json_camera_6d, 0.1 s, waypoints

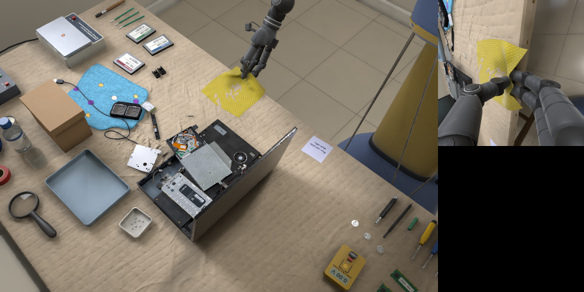R 99 -257 1352, -42 81 41, 55 -14 83, 0, tips 0 -11 176, 15 6 174, -15 6 175. Camera 1009, 0 -55 -83
{"arm": {"position": [0.099, -0.257, 1.352], "rotation": [-0.727, -0.569, 0.385, 0.545, -0.138, 0.827], "gripper": 0.000, "thumb": [0.000, -0.011, 0.176], "index": [0.015, 0.006, 0.174], "middle": [-0.015, 0.006, 0.175]}}

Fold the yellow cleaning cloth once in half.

{"arm": {"position": [0.090, -0.261, 1.327], "rotation": [-0.737, -0.560, 0.377, 0.605, -0.300, 0.738], "gripper": 0.001, "thumb": [0.000, -0.009, 0.176], "index": [0.015, 0.004, 0.174], "middle": [-0.015, 0.004, 0.174]}}
